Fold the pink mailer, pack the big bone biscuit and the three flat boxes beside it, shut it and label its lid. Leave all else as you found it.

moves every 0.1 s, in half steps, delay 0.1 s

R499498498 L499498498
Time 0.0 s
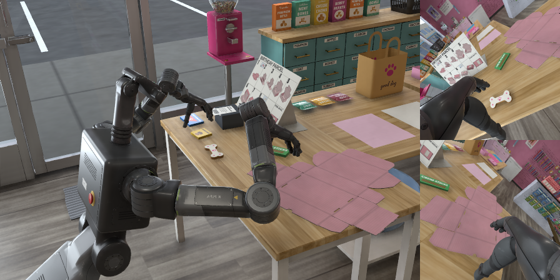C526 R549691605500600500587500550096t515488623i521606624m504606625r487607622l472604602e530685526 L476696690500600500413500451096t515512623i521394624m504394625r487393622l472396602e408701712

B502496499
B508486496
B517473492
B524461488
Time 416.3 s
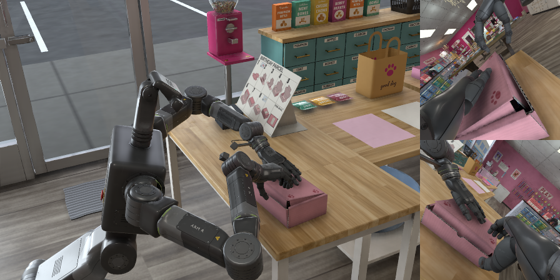C526 R544709579525595518576469557057t515511624i521583625m504583625r488583622l472585609e515695481 L548730619518595475445530577031t559398575i526357596m503347603r482355597l460377585e473677704

R520516485e484504478 L497510497t498499500m502498496
R510508492 Lt498499499i501501502m502501499
Lt499499499m501500498
Lm500501502
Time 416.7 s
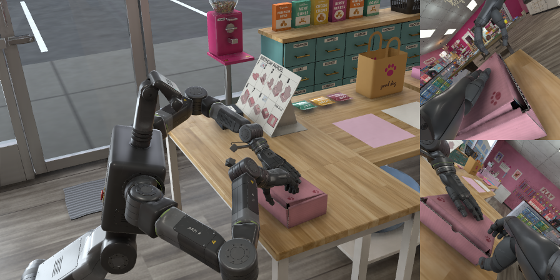C526 R547712577524595519575469559057t515511624i521583625m504583625r488583622l472585609e512696477 L548731619518595475445531578031t556397575i526355596m505346600r482355597l460377585e473678704

hold
hold
R499500498 Li502502502m499500501
R499506498502500499500 Lm499501502
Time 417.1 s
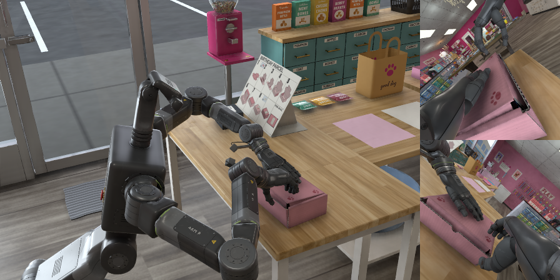C526 R547712577524595519575469559057t515511624i521583625m504583625r488583622l472585609e512696477 L548731619518595475445531578031t556396574i526355596m505346600r482355597l460377585e473678704

R497510499 Li502502502
R498510501 Li502503503
R498508501 L497500499m499502502
R498510501 Lm500502502
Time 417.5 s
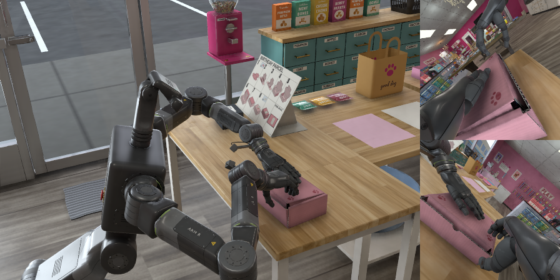C526 R547714577525595519575469558057t515511624i521583625m504583625r488583622l472585609e511697477 L548731619518595475445531578030t556396574i527356596m504345601r482355597l460377585e473678704

R498510501 Li501502503
R498510501 Li501503503m500502502
R498508501 Li501502503
R498508501 Li501502503m500502502
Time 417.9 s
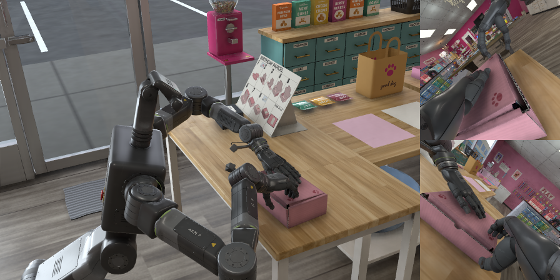C526 R547717577525595519575469558057t515511624i521583625m504583625r488583622l472585609e511698477 L548731619518595475445530578029t556396574i527357597m504346602r482355597l460377585e473678704

R500506500
R498506501 Li501501501m500502502
R498506501 Li501502502
R498506501 Lm500502502
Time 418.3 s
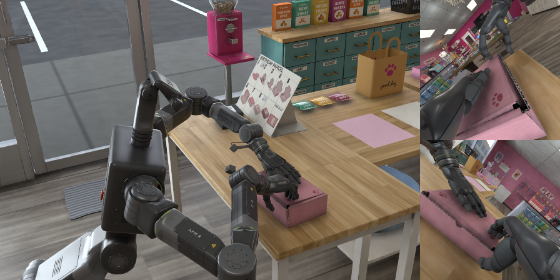C526 R547719577525595519575469558057t515511624i521583625m504583625r488583622l472585609e511699477 L548731619518595475445530578029t556396574i527357598m504347602r482355597l460377585e473678704

R497506499 Lm500502502
R497506499 Li501500499m500500501
R497506499
R498506501 Li500499498
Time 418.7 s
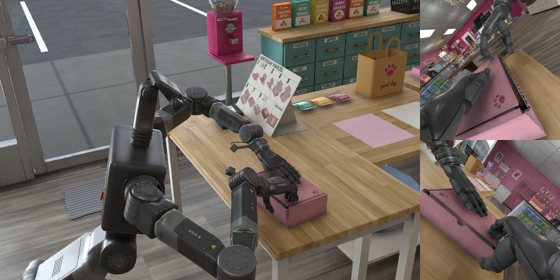C526 R547720577525595519575469558057t515511624i521583625m504583625r488583622l472585609e510700477 L548731619518595476445530578028t556396574i527359600m504348603r482355597l460377585e473678704

R498504501 Li500499497m500499499
Li500498496
Li500498496
Li500497495
Li500496493
Li500495493
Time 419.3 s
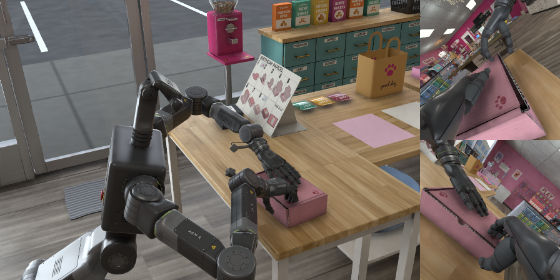C526 R547721577525595519575469558057t515511624i521583625m504583625r488583622l472585609e510701477 L548731619518595476445530578028t556396574i527359600m504347602r482355597l460377585e473678704

Li500497496
R498500501
Li500499498
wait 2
R498500501
R498502501
hold
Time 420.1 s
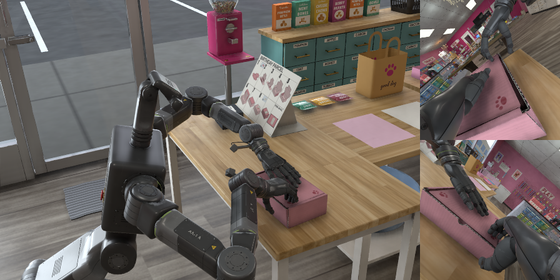C526 R547721577525595519575469558057t515511624i521583625m504583625r488583622l472585609e510701477 L548731619518595476445530578028t556396574i526359600m504347602r482355597l460377585e473678704

R500502500
R500502500
R500504500
hold
Rm500501500
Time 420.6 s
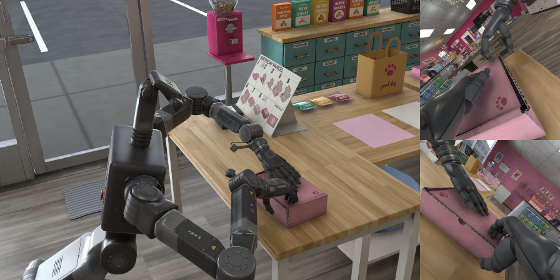C526 R547722577525595520575468558057t515511624i521583625m504583625r488583622l472585609e510701477 L548731619518595476445530578028t556396574i526359600m504347602r482355597l460377585e473678704

R500504500
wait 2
L494472502497500499500
Rm500501501 L490444508494498496500
L484428522492494494500e463478521
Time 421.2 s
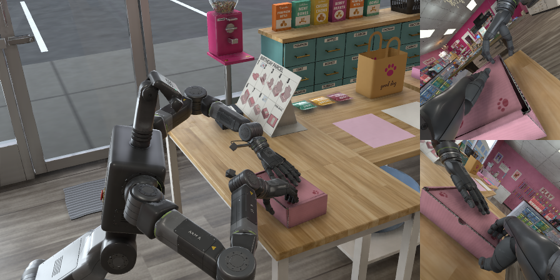C526 R547722578525595520575468558057t515511624i521583625m504582624r488583622l472585609e510702477 L548728619518595475445531578028t556396574i526359600m504347602r482355597l460377585e473678704

Rm500502502 L481432536489490493500
L478436558489484491500
L475442574488482489500
L471450588488480489500
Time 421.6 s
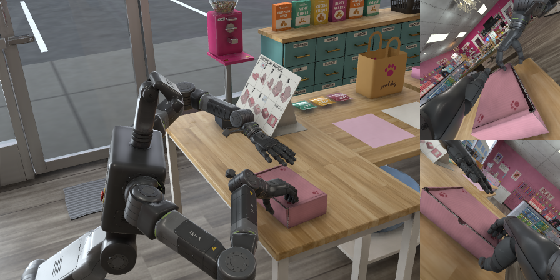C526 R547722578525595520575468558057t515511624i521583625m504582625r488583622l472585609e510702477 L544714628526592470440540570028t556396574i526359600m504347602r482355597l460377585e462675710

L467460594488480489500e397516533
Re497496499 L464470591490480491500
L460476588492480490500
L457480585492478490500
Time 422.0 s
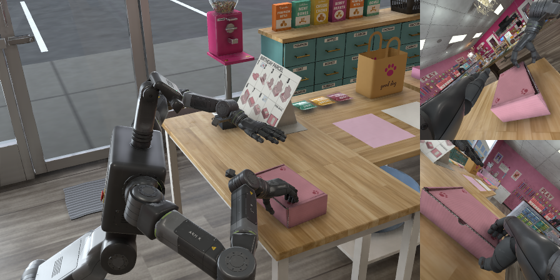C526 R547722578525595520575468558057t515511624i521583625m504583625r488583622l472585609e510702477 L538706647538587468435550557028t556396574i526359600m504347602r482355597l460377585e440678717

Rm500502501 L455490583495478491500
L455486583497478491500
L454488581497480491500
L453490584494480489500
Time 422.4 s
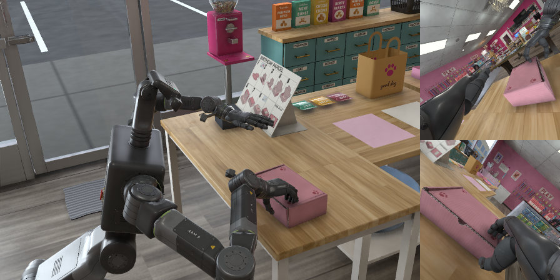C526 R547722578525595520575468558058t515511624i521583625m504583626r488583622l472585609e510701477 L528704665549582471431557544028t556396574i526359600m504347602r482355597l460377585e419684717

Rm500501501 L453492586494480489500
L453494584495478491500
L453494584497478491500
L453492584497480491500
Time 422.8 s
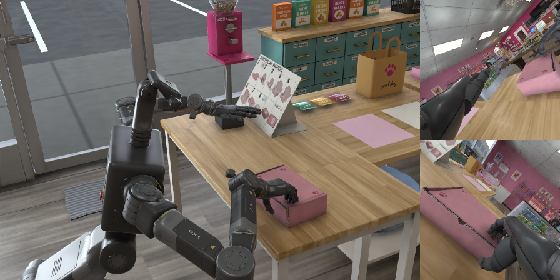C526 R547722578526595520575468558058t515511624i521583625m504583626r488583622l472585609e510701477 L519702683560577477430564531028t556396574i526359600m504347602r482355597l460377585e400689713

L453494584495480491500
Rm500501500 L450496583494478489500
L450500583496478489500e451548462
L452500582497480491500
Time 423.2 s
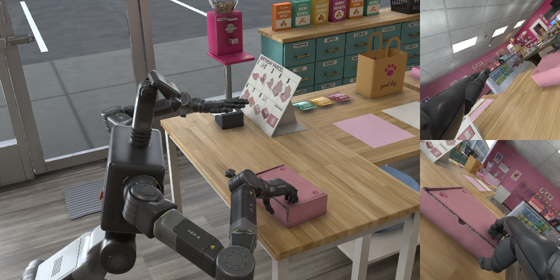C526 R547722578525595520575468558058t515511624i521583625m504584625r488583622l472585609e510701477 L509701701569571484431570518028t556396574i526359600m504347602r482355597l460377585e386697706

L455502583497480492500
Rm501499501 L453500584497480492500
L452504582499480492500
L454506581502478493500
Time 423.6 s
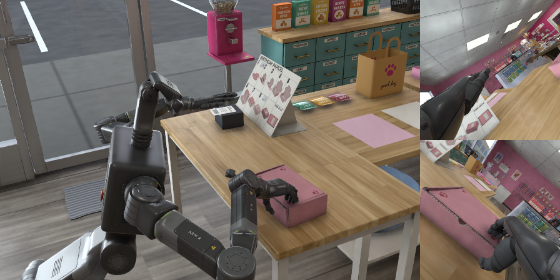C526 R547722578525595520575468558058t515511624i521583625m504584625r488583622l472585609e510702477 L499702719575566493434575507028t556396574i526359600m504347602r482355597l460377585e379706699

L454510581502478493500
L454512581502480493500
L455514579500480494500
Rm501499501 L455516579500480494500
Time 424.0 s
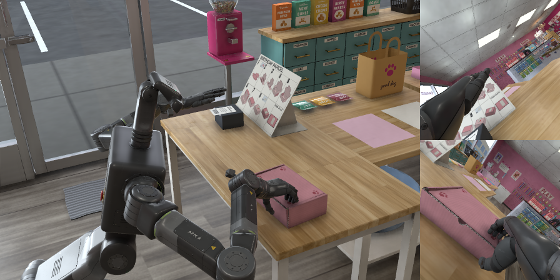C526 R547722578525595520575468558058t515511624i521583625m504584625r488583622l472585609e510702477 L489704737578562505438578498028t556396574i526359600m504347602r482355597l460377585e376712694

L455518579502478493500
L456520581502478493500
L456524581502480493500
L460526575500480494500
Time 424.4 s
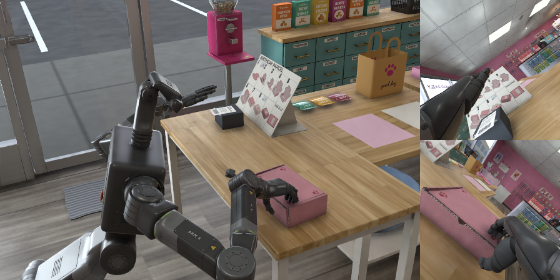C526 R547722578525595520575468558058t515511624i521583625m504584626r488583622l472585609e510702477 L480708754580558517443582489028t556396574i526359600m504347602r482355597l460377585e377719691

Rm501499500 L465524569500482494500
L470516555501484496500
Rm500498500 L477510538501490497500
L486504520502494499500
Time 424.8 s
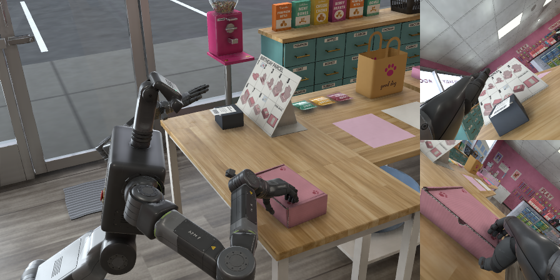C526 R547722578525595520575468558058t515511624i521583625m504583625r488583622l472585609e510702477 L473713768580554526448584483028t556396574i526359600m504347602r482355597l460377585e380724691

R497504499
hold
L501496497
hold
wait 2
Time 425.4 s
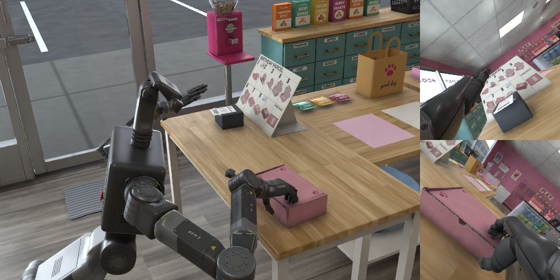C526 R547722578525595520575468558058t515511624i521583625m504584625r488583622l472585609e510702477 L471713770579554528449584482028t556396574i526359600m504347602r482355597l460377585e381725691

L502496499
Rm501497500
hold
L501498497
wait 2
Rm501496500 Lt503502501i500499499l500500499
Lt519519511i499507507m500507506r501502502l501500500
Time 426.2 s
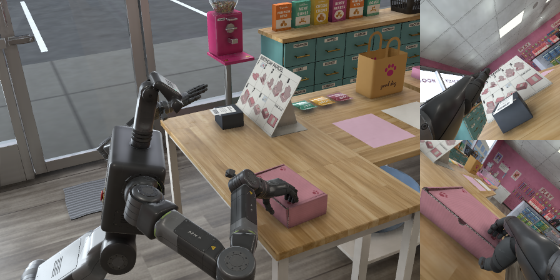C526 R547722578525595520575468558058t515511624i521583625m504584625r488583622l472585609e510702477 L472713770579554528449584482028t556396574i526359600m504347602r482355597l460377585e381725691

Lt521548530i497516515m500517514r502511510l502503504
Lt500576544i496526519m500531519r504524518l505507508
Lt457591540i496525515m500538516r504531520l509513513
Lt445572522i498518509m500529509r503521512l509515513
